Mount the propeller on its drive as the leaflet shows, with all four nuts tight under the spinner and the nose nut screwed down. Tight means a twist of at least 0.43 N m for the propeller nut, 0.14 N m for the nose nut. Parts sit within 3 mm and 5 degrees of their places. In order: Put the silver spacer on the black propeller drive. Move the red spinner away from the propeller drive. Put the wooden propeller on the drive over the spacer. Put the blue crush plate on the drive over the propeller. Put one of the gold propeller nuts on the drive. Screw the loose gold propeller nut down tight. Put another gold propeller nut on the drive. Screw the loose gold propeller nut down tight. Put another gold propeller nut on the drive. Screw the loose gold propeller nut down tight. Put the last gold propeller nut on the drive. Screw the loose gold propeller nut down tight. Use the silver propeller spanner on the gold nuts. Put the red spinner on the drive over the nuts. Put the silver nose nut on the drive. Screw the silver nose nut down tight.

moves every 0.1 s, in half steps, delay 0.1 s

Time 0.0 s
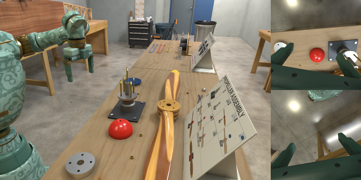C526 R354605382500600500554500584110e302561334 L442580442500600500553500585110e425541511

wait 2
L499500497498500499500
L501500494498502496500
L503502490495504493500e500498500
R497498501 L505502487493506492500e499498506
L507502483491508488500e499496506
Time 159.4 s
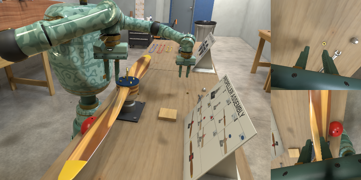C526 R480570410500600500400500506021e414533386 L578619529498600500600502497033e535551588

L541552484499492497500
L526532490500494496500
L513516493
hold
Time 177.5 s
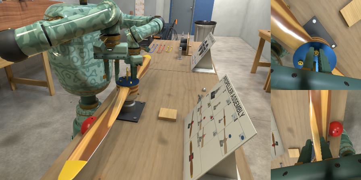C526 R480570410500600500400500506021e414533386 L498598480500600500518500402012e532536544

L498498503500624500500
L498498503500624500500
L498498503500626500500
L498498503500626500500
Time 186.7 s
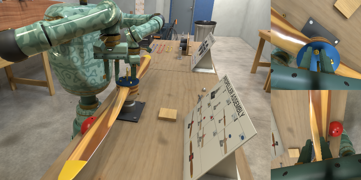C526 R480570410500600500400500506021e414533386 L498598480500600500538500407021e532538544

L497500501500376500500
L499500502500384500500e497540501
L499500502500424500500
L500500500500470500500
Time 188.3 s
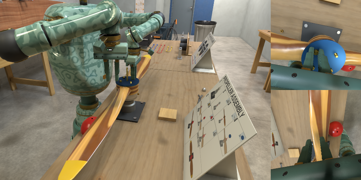C526 R480570410500600500400500506021e414533386 L498598480500600500461500408012e532531543

L499498502498624499500
L499498502500624500500
L499498502500626500500
L499500502500624500500
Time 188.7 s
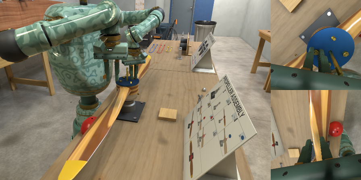C526 R480570410500600500400500506021e414533386 L498598480500600500404500474012e531526543

L499500502500626500500
L499500502500624500500
L499500502500624500500
L499500502500626500500
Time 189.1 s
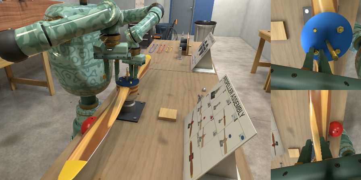C526 R480570410500600500400500506021e414533386 L498598480500600500419500558012e530521542

L501500503500624500500
L501500503500624500500
L501500503500624500500
L502500501500626500500
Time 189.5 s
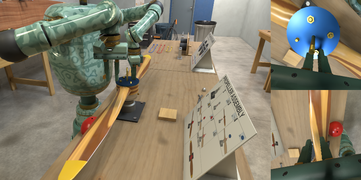C526 R480570410500600500400500506021e414533386 L498598480499600500506500600012e528517541

L500500500500626500500
L500500500500610500514
L500498500500526500509
L499498502500434500500
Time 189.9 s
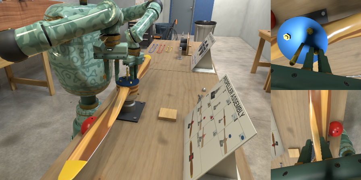C526 R480570410500600500400500506021e414533386 L498599480499600500572500569014e527515540

L499498502500386500500
L499500502501374498500
L500498500501374498500e506520501
L498498499500376500500
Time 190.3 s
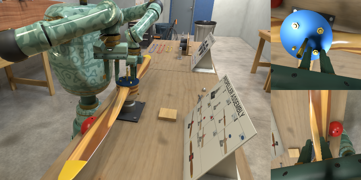C526 R480570410500600500400500506021e414533386 L498598480500600500517500599021e528516541

L500498500498376499500
L500498500498374499500
L499500502500374500500
L500500500500376500500
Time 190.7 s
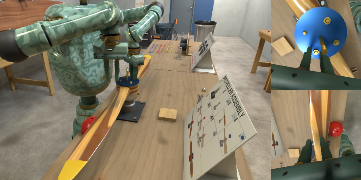C526 R480570410500600500400500506021e414533386 L498598480500600500434500575021e529520542

L500498500500376500500
L499498502500376500500
L497498501500376500500
L499500502500376500500
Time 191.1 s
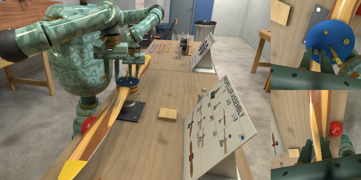C526 R480570410500600500400500506021e414533386 L498598480500600500400500495021e531524542

L500500500501374498500
L499502502501374498500
L498500499500374500500
L499500502500376500500
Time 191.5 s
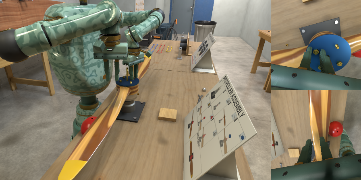C526 R480570410500600500400500506021e414533386 L498598480500600500451500413021e532530543

L499500502500376500500e502536501
L499500502500376500500
L500500500500376500500
L500500500500376500500
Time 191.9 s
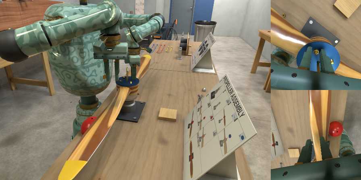C526 R480570410500600500400500506021e414533386 L498598480500600500526500404021e532536544

L498500499500374500500
L497500501500382500500
L499500502500426500500
hold
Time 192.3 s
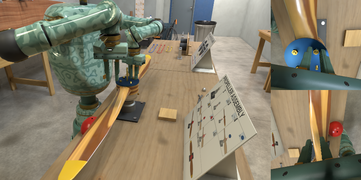C526 R480570410500600500400500506021e414533386 L498598480500600500594500466021e532544545

L500500500500496500500
hold
L498498499500500500486
L499498502500498500500
